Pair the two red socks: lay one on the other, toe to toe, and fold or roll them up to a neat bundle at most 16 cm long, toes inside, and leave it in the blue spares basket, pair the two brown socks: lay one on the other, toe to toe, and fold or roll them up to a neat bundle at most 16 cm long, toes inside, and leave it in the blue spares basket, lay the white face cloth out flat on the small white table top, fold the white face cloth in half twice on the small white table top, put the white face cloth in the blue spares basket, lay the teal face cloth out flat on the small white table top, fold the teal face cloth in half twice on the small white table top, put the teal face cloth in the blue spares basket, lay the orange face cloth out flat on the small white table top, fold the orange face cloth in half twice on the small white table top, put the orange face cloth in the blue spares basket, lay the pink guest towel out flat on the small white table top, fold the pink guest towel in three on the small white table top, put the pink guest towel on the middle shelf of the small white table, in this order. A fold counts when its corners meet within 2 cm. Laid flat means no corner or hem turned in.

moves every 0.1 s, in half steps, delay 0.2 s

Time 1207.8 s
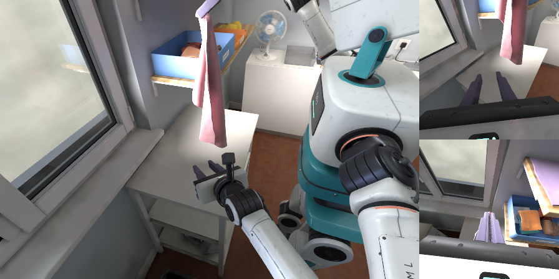C541 R493529426431567527533496594004e575526465 L492626364464550579591499542040e550584243

hold
hold
hold
hold
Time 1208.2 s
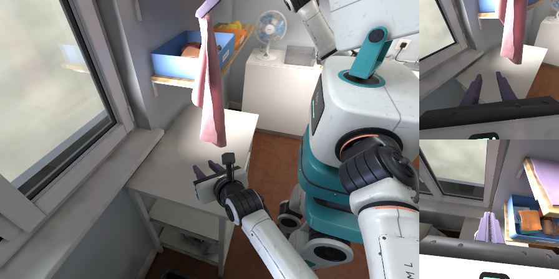C541 R493529426431567527533496594004e575526465 L492626364464550579591499542040e550584243

hold
hold
hold
hold
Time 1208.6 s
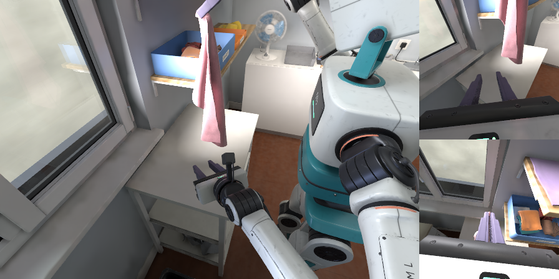C541 R493529426431567527533496594004e575526465 L492626364464550579591499542040e550584243

hold
hold
hold
hold
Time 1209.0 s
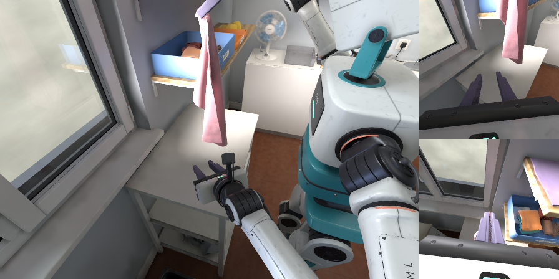C541 R493529426431567527533496594004e575526465 L492626364464550579591499542040e550584243

hold
hold
hold
hold
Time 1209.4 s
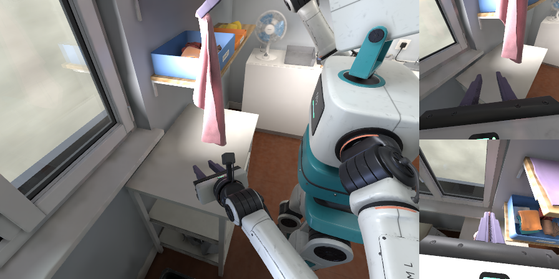C541 R493529426431567527533496594004e575526465 L492626364464550579591499542040e550584243

hold
hold
hold
hold
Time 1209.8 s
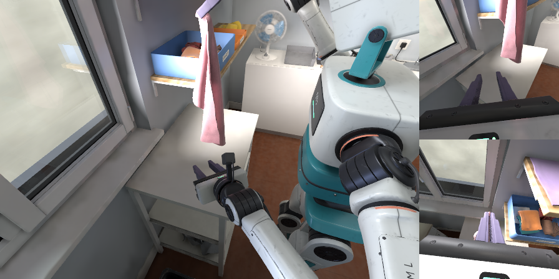C541 R493529426431567527533496594004e575526465 L492626364464550579591499542040e550584243

hold
hold
hold
hold
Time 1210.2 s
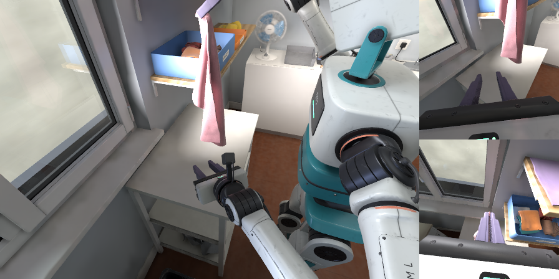C541 R493529426431567527533496594004e575526465 L492626364464550579591499542040e550584243

hold
hold
hold
hold
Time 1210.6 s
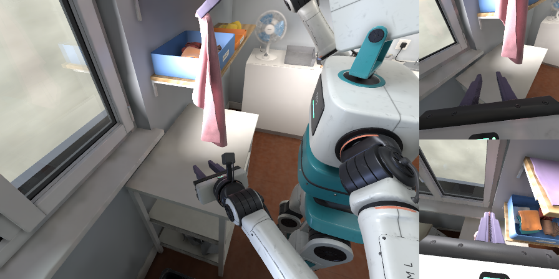C541 R493529426431567527533496594004e575526465 L492626364464550579591499542040e550584243

hold
hold
hold
hold
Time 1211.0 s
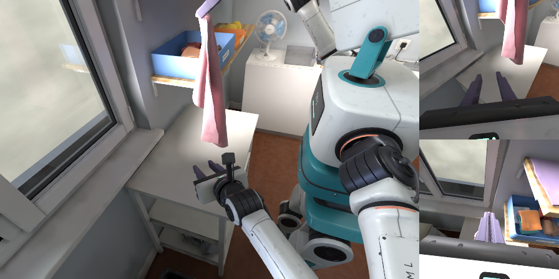C541 R493529426431567527533496594004e575526465 L492626364464550579591499542040e550584243

hold
hold
hold
hold
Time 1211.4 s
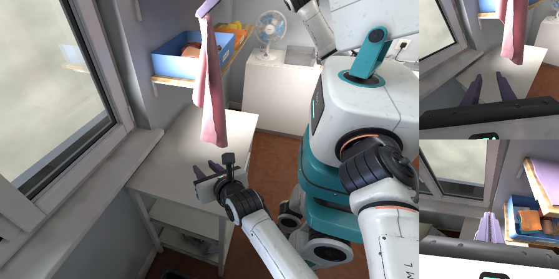C541 R493529426431567527533496594004e575526465 L492626364464550579591499542040e550584243

hold
hold
hold
hold
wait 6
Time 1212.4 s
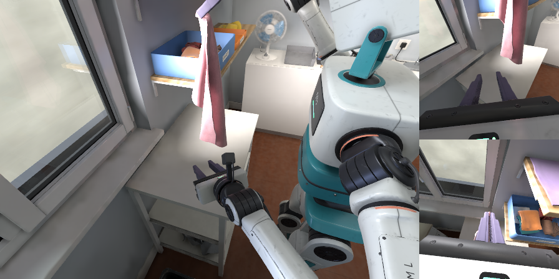C541 R493529426431567527533496594004e575526465 L492626364464550579591499542040e550584243

hold
hold
hold
hold
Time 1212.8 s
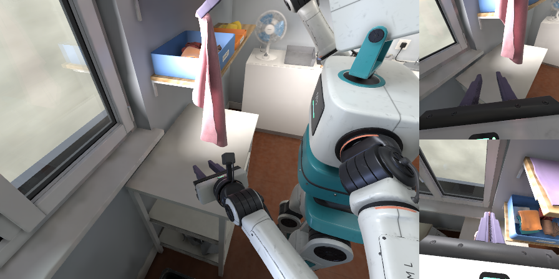C541 R493529426431567527533496594004e575526465 L492626364464550579591499542040e550584243

hold
hold
hold
hold
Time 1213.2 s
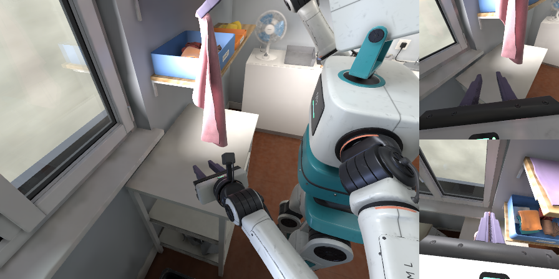C541 R493529426431567527533496594004e575526465 L492626364464550579591499542040e550584243

hold
hold
hold
hold
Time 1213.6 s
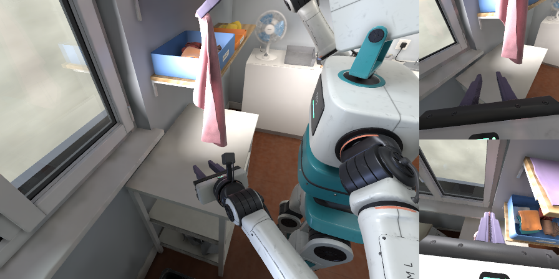C541 R493529426431567527533496594004e575526465 L492626364464550579591499542040e550584243

hold
hold
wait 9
L504508519494500497500
L510516535488498495503
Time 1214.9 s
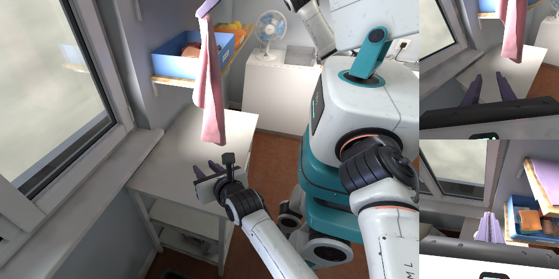C541 R493529426431567527533496594004e575526465 L492626364464550579591499542040e550584243

L517522548487496495500e424468534
L522522557487492493500e412474551
L522524561487488493500
L520524560488486495494
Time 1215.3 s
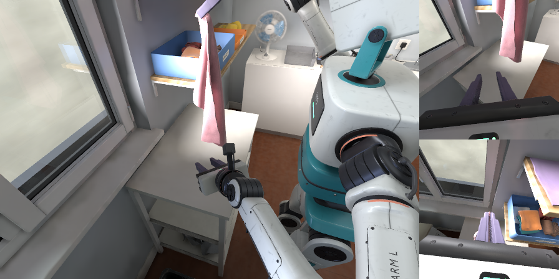C541 R493529426431567527533496594004e575526465 L495629371465556575590500543040e539578248

L522524559491484493500
L528522557491482493493e412500605
L532522556492478495500e417504622
L537522552494476495500e427508633
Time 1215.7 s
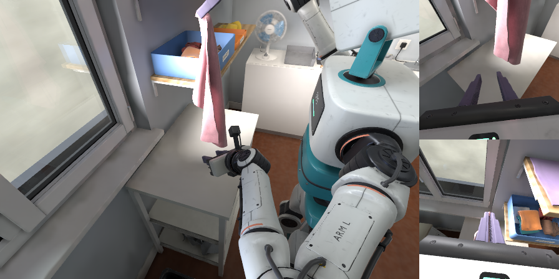C541 R493529426431567527533496594004e575526465 L500635384461565565586500552039e518576265

L541522549494472495500
L541524549494470495500
L539526544496468498500
L538524540498468498500
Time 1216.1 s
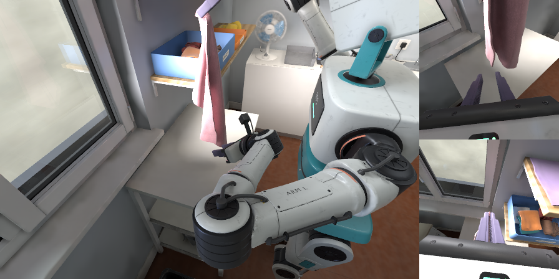C541 R493529426431567527533496594004e575526465 L509640398451570552573500569036e500580303

L536522536498468498500e505524637
L533520532498468500500e516510628
L526514523500474500500e522502599
L521510514500480500500e519500568
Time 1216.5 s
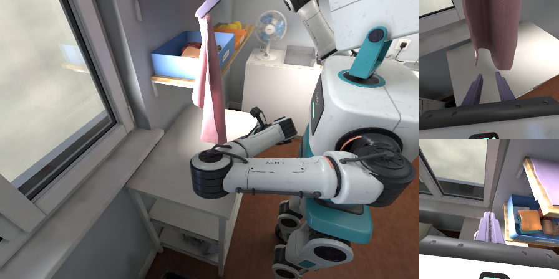C541 R493529426431567527533496594004e575526465 L516645405443572540556500583036e500585326

R500500498 L509506507e512502536
Le503500508
L500500500500500500500
hold
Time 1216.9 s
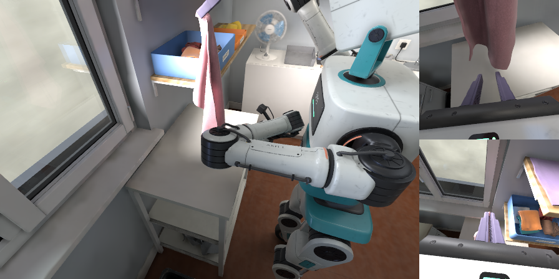C541 R493529426431567527533496594004e575526465 L520647409437572530543500590036e504586342

hold
hold
hold
hold
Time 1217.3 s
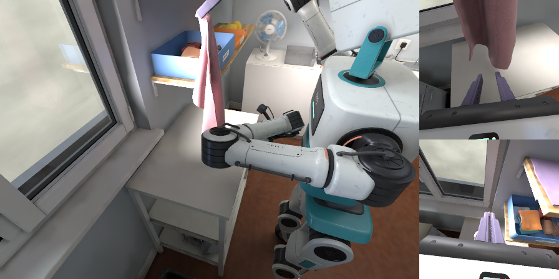C541 R493529426431567527533496594004e575526465 L520647409437572530543500590036e504586343

hold
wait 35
L495492489500502500500e495476489
Re500496500 L488484479500506500504e491446475
L481478468500508500500e488422461
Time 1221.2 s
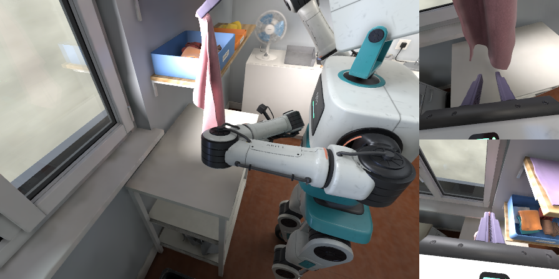C541 R493529426431567527533496594004e575526465 L520647409437572530543500590036e504586342

L480474464500510500500e490432447
L485476468500508498500e492458445
L490484477500506498497
L495490489
